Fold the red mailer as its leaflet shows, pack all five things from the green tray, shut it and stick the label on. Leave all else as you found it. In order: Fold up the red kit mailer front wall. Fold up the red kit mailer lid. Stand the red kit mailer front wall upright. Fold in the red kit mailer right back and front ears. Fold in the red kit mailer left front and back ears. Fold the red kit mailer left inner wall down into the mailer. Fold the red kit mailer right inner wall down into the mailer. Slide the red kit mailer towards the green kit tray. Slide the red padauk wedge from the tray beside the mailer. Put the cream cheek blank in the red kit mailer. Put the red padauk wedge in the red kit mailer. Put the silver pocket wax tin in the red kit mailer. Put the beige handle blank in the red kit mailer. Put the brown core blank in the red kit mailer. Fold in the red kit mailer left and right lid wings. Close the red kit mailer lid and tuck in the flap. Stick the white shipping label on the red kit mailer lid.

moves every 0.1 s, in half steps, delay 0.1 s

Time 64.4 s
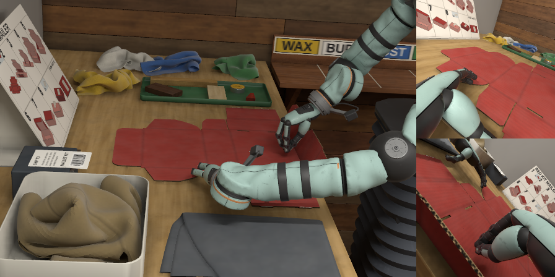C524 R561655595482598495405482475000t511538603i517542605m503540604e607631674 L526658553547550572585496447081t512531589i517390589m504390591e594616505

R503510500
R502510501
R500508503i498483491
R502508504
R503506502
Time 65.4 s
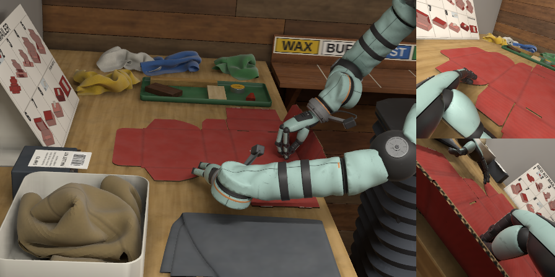C524 R561659595482598495405481476000t512540603i518539604m506540604e608631674 L527658553547551572585496447081t512531589i517390589m504390591e594616505

Rt504518491i498487494m499494497
R500512500
Ri498488494e494494505
R500512500
hold
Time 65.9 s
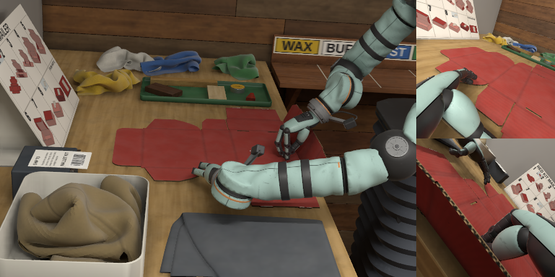C524 R561659594482598495405481475000t511541602i518538604m504540604e608631674 L527658553547551572585496447081t512531589i517390589m504390591e594616505

R500510500i498489494 Lt500498502i500502502m500502502
R500504500t503508496i499496497m500500499 L500492493500496493500t500492507i500508507m500508507
R501492498t502490501i500511502m499508501 L502484487499490484500t500489509i500511509m500512509
R503478500t501478502i500519502m499518502 L503476482498484476500t500490507i500512508m500512508
R504464501t502478503i500518502m500515502 L507470478499480472500i500513508m500512508
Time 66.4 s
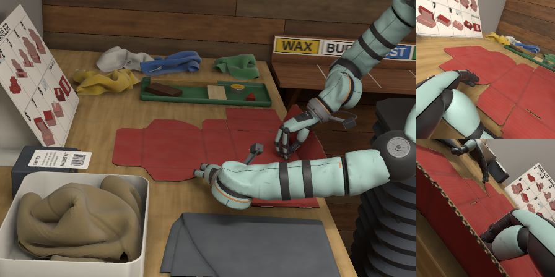C524 R561659594483598495405482475000t511541602i518541604m504543604e607631674 L527656552547548574586491450081t512525595i517397595m504396597e595615503

R505460504t501483502i499514500m500513501 L511470476500480470500t500496502i500512507m500512506
R509462504499502502500 L511474476500480470500t500496502i500511505m500512504
R514466505499506502500 L506476479500480470500t500495503i500512503m500512502
R520468507499508504500e510508490 L503480482501480468500t500493504i500510501m500512500
R524470508500510507500 L501484486500480467500t500493503i500511500m500512500
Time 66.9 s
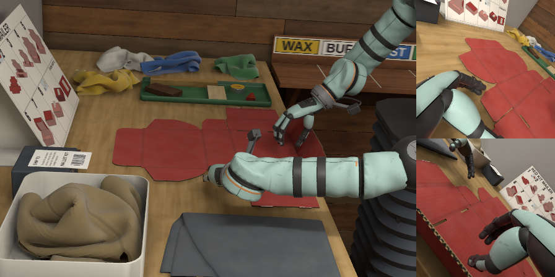C524 R562649595482598495404481477030t513518605i517561606m503561606e609632672 L528649546544536582588466468081t513516601i517416605m504415605e600613493

R526474509500510507500 L501486488498480469500t500490503i500504500m500505500
R527476510498510506500 L502488491500480470500t500489502i500504500m500504500
R530476510499512504500 L499490494500480470500t500489501i500503500
R528476509501514506500 L498490496498480469500t500495501i500501500m500501500
R527476508500512507500 L498492496498480469500t500489501i500508500m500505500
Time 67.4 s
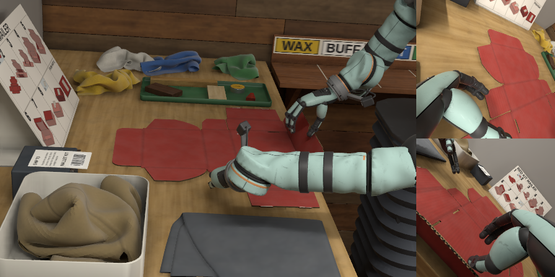C524 R569643597476597496404476487031t513517605i517561605m503561606e615636668 L527646543536523590578440484063t513501605i517426605m504426605e601608488

R520480507498508506500 L498496496498480469500t500498500i501501500m500501500
R512486507500506503500 L497494498499480472500
R506492505 L498494499499488484500t500501499i500497500
Lt500499499
R503498502 Lt500498500
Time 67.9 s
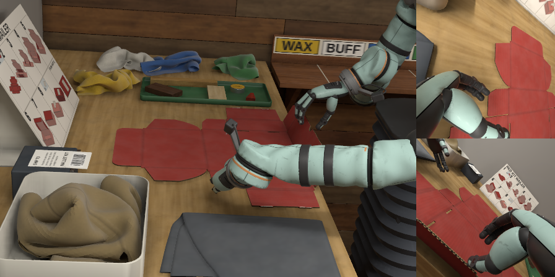C524 R573638598472596498404472494031t513517605i517561605m503561606e621639664 L526644542525516595562422497056t513497605i518428606m504428605e601605485

Lt500492500i500506500m500503500
L502498501500498497500t500499500i500499500m500499500
R503504500 L499498502498490486500i500498500
R504510501e492496511 L498496503498484476500i500497500
R506516502 L496498502500480470500
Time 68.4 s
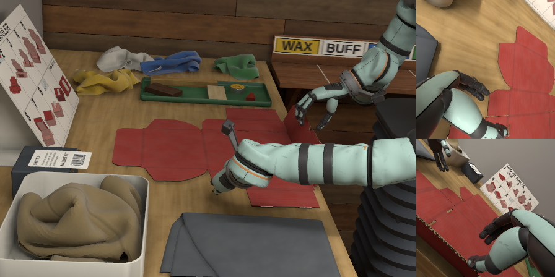C524 R574640598472596498404472494031t513517605i517561605m503561606e621639665 L525645542522515596557418500053t513493605i518427606m504427605e601604485

R505520504 L496498502500480470500
R506522502 L496498502498480469500
R506522502 L496498505498480469500
R506520502 L495498504498480469500
R506520502 L495498504498480469500
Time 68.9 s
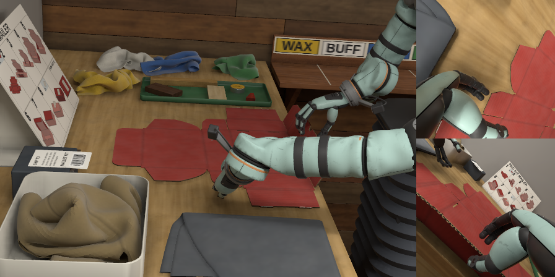C524 R575646598472596498404472494031t513517605i517561605m503561606e621639668 L523645542507511599529405509055t512494605i518427606m504427605e598600484

R506514502 L496498505497480470500
R504508501 L498498503497480470500
L496496502500480470500
R502500501 L495498504500480470500
L495498504498480469500
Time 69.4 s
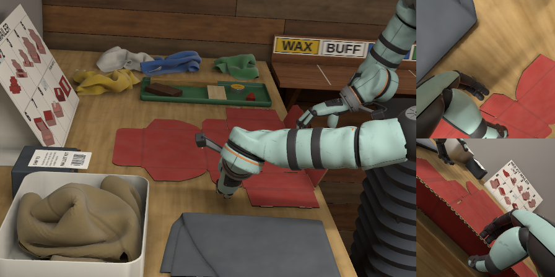C524 R575649598472596498404472494031t513517605i517561605m503561606e621638670 L520645543491512599498401512055t512494605i518427606m504427605e595597485

L496498505498480469500
R503496502 L498498503500486477500
L498496503498492486500
L500496503498496493500
hold
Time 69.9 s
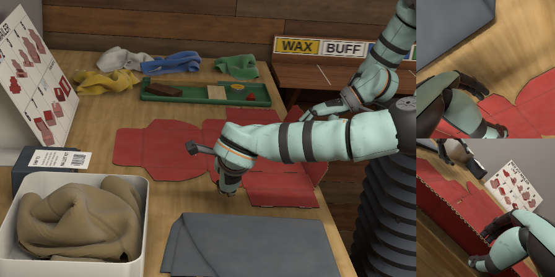C524 R575649598472596498404472494031t513517605i517561605m503561606e622639670 L518645543481516597475404511055t512494605i518427606m504427605e592594487

hold
L502496501
Rt500504500i500497500m500496500
Rt500507500i500494500m500494500
Rm500494500
Rt500506500i500494500m500494500
Rt500505500i500494500m500494500
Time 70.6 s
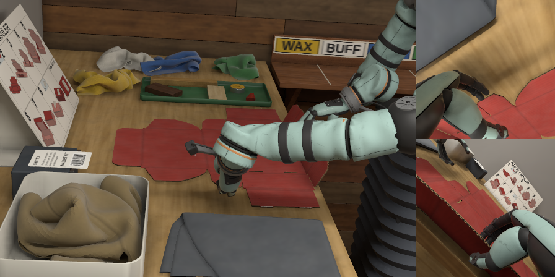C524 R575649598472596498404472494021t513523605i517556606m503556606e622639670 L518646543480517597474404512055t512494605i518427606m504427605e592594487

Rt500505500i500494500m500494500
Rt500505500i500494500m500494500
Rt500505500i500494500m500494500
Rt500505500i500494500m500494500
Rt499505499i500494499m500499499
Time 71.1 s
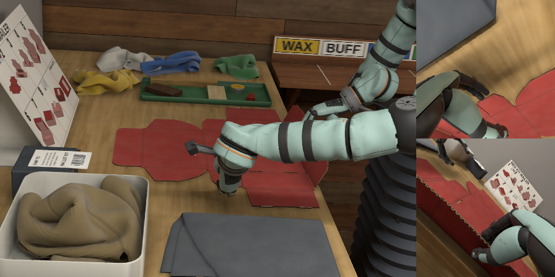C524 R575649598472596498404472494005t513530605i517548606m503547606e622639670 L518646543481517597475404512055t512494605i518427606m504427605e592594487

Rm500498499
Rt501512495i500492496m500494497
Rt503523490i499485493m501490496
Rt504530484i498480490m501489494
hold
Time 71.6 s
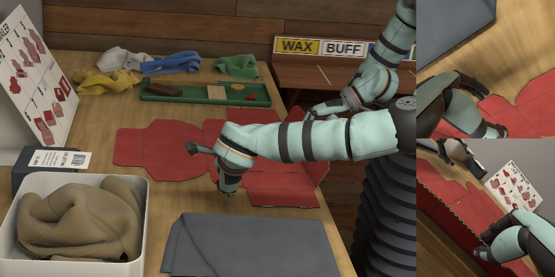C524 R575649598472596498404472494000t513533604i517543605m503544605e622639670 L518646543481517597475404512055t512494605i518427606m504427605e592594487

hold
R503484502
R503470502e496500492
R504460501497500498500
R504452501494500495500
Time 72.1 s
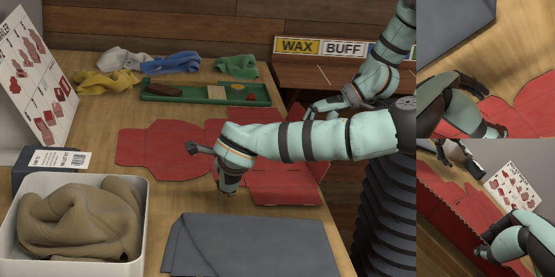C524 R576646599472596498404472494000t513533604i518543605m503543605e621639669 L518646543481517597475404512055t512494605i518427606m504427605e592594487

R505448504493500492500
R505446504493500492500
R506446502493500492500e508508456
R506444502492500491500
R503444502493500490500
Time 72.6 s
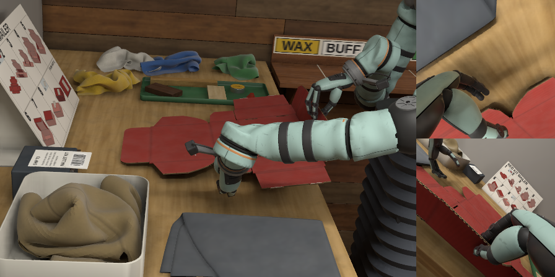C524 R577633599479597491402478495000t513534604i518543605m503543605e625641660 L518646543481517597475404512055t512494605i518427606m504427605e592594487

R503450502494500491500
R506460502495500494500e506498452
R506472505495500496500
hold
hold
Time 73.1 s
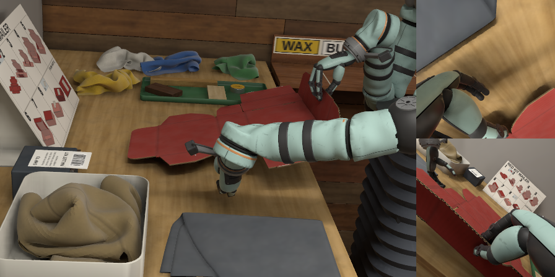C524 R578621599486598485401486496000t513534604i518543605m503543605e628641645 L518645543481517597475404511055t512494605i518427606m504427605e592594487

R502498501
hold
Lt500498500m500502500
L500498513502498501500t500495500i500504500m500505500
L498498526
